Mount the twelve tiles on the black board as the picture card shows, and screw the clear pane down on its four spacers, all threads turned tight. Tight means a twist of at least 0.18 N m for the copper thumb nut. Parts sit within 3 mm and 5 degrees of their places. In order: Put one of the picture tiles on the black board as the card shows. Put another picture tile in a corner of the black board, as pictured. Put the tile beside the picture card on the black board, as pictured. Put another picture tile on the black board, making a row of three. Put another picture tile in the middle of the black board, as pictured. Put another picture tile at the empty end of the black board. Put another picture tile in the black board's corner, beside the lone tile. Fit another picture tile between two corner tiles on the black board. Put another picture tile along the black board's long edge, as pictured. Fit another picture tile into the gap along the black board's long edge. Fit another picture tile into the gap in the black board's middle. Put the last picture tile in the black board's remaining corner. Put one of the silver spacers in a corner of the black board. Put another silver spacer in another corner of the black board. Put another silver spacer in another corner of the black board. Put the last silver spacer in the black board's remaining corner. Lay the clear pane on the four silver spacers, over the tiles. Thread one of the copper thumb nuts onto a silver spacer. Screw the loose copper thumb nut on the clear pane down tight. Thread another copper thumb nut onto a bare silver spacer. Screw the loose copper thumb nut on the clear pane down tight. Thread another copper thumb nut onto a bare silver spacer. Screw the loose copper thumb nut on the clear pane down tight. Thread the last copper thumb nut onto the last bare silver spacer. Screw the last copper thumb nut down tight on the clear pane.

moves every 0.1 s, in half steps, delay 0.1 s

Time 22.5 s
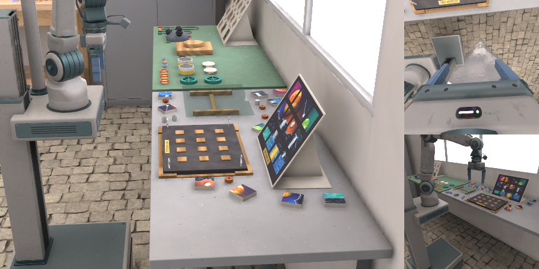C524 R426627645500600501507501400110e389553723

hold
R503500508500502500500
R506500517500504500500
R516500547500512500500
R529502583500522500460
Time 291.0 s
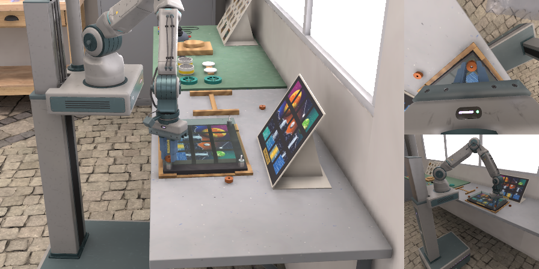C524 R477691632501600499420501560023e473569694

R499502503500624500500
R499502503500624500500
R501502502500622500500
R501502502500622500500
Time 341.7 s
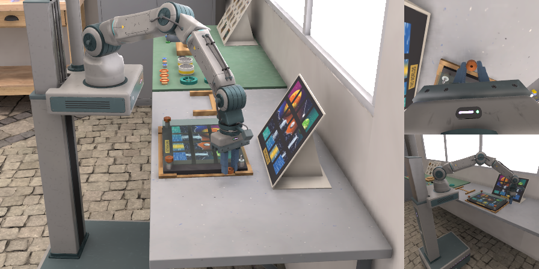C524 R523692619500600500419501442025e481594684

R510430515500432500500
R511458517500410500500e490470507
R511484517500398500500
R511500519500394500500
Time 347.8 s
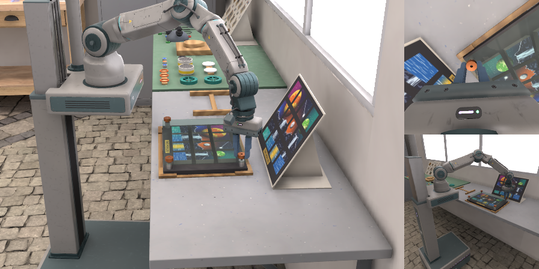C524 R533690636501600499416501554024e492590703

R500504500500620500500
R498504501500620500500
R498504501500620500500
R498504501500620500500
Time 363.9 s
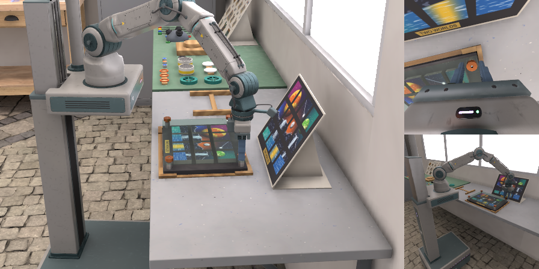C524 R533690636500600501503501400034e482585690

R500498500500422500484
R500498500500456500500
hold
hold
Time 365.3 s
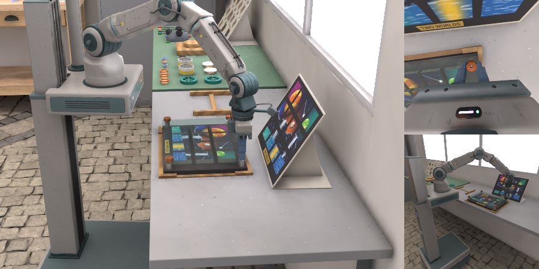C524 R533690636500600501492501400023e481585690

R500500500500616500500
R500500500500616500500
R500500500500616500500
R500500500500616500500
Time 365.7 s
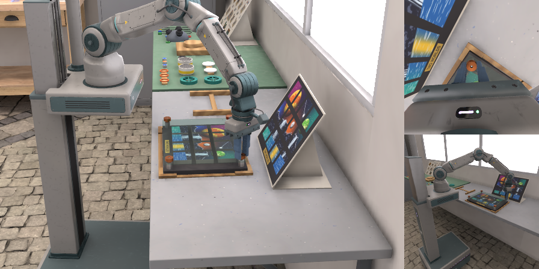C524 R533691636501600500421501439023e486587696

R500500500500616500500
R500500500500616500500
R500500500500616500500
R500500500500616500500
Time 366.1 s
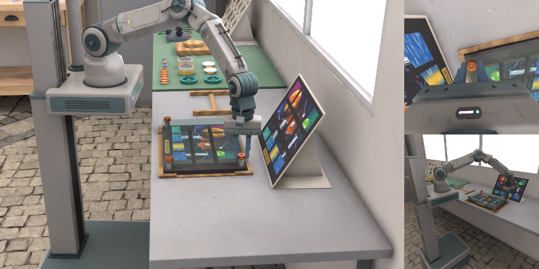C524 R533691636501600500402501518023e490589700

R500500500500616500500
R501500502500618500500
R501500502500618500500e520522523
R501500502500616500500
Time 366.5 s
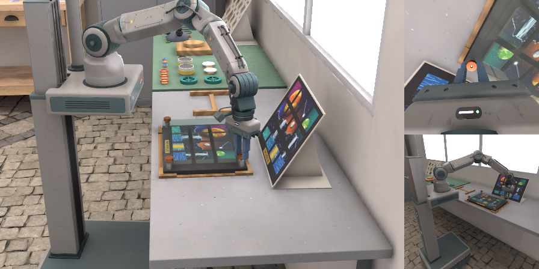C524 R533691636501600499448501586023e494592705

R501500502500616500500
R501502502500616500500
R501502502500616500500
R501502502500614500500
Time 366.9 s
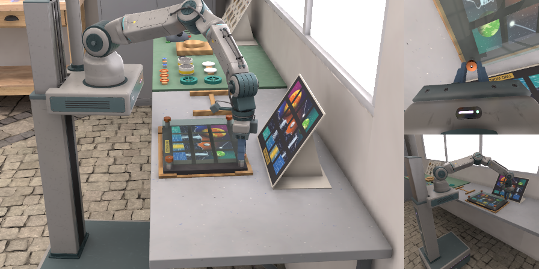C524 R533691636500600499529501596023e497596708

R501502502500600500500
R501502502500578500500e510518511
R501502502500546500500
hold
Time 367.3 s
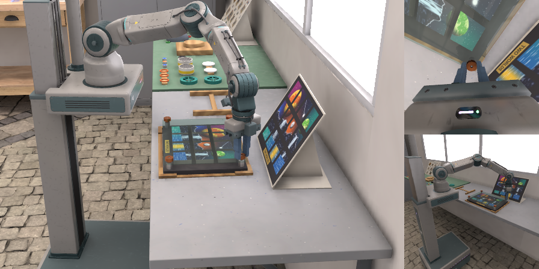C524 R533691636499600499581501559023e499600711

hold
hold
R501502502502474499514
R501502502502444499511
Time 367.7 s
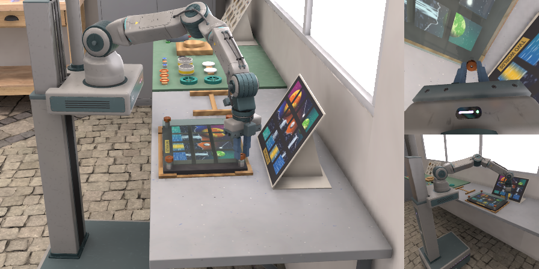C524 R533691636499600499582501557024e499601711

R499500498500414500500
R497498499500394500500
R497500499500384500500
R499500498500382500507e489484487
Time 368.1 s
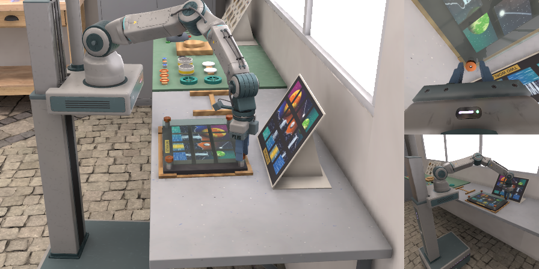C524 R533691636500600500531500595037e497598709

R500500500500382500500
R500500500500384500500
R500498500500384500500
R500498500500382500500
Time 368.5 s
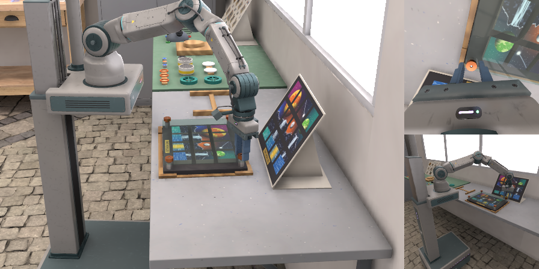C524 R533691636500600499450501586034e495594706

R501498502500382500500
R498500501500382500500
R498500501500382500500e484486481
R500500500500382500500
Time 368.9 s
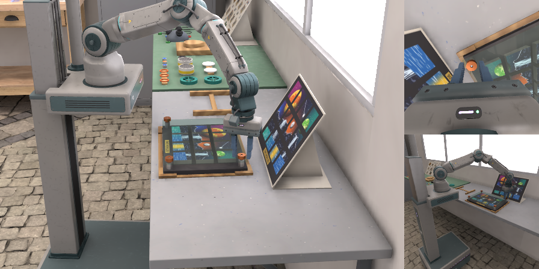C524 R533691636501600500402501519034e491590702

R501500502500382500500
R500498500500384500500
R499498498500384500500
R500500500501382502500
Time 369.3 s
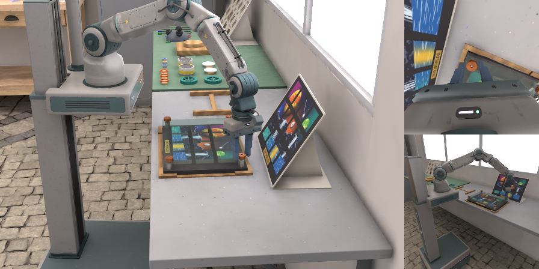C524 R533691636501600500420501440034e487587697

R500500500500382500500
R500500500500382500500
R497500499500382500500e483496479
R500500500500386500500
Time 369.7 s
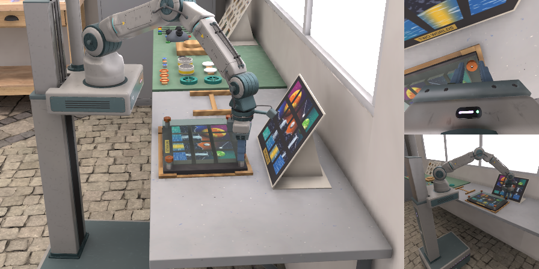C524 R533691636500600501493501400034e483585692

R501500502500402500500
R500500500500424500480
R500500500500456500500
hold
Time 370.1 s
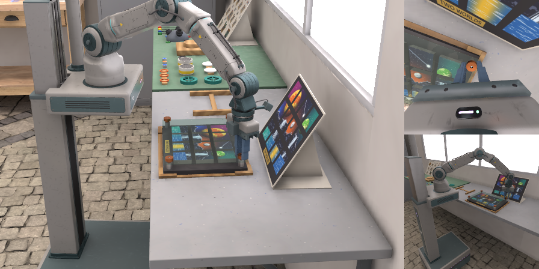C524 R533691636500600501554501416024e480585688

R500500500500498500500
hold
hold
R500500500500530500500
R500500500500562500500
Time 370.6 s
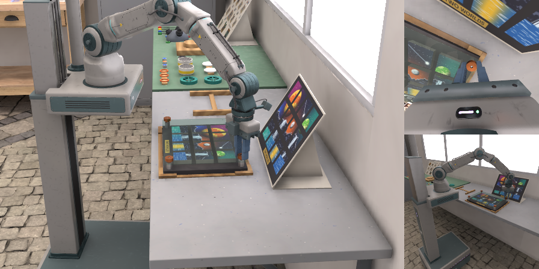C524 R533691636500600501555501417023e479585687

R500500500500588500500
R500502500500600500500
R500500500500608500500
R500500500500610500500
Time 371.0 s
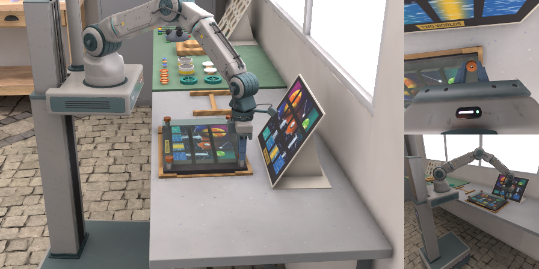C524 R533691636500600501494501400023e482585691

R500500500500610500500
R500500500500610500500
R498500501500612500500
R498500501500612500500
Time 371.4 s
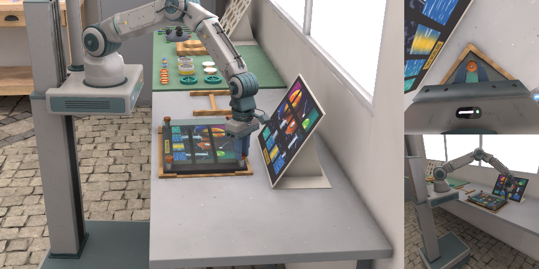C524 R533691636501600500425501434023e486587695

R498500501500610500500
R498500501500610500500e522516523
R500498500500610500500
R500498500500610500500
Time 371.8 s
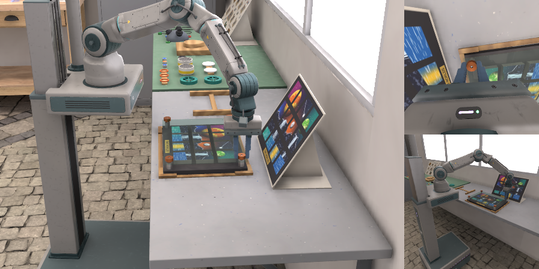C524 R533691636501600500400501508023e490589700

R500498500500610500500
R500500500500610500500
R500500500500610500500
R500500500500610500500
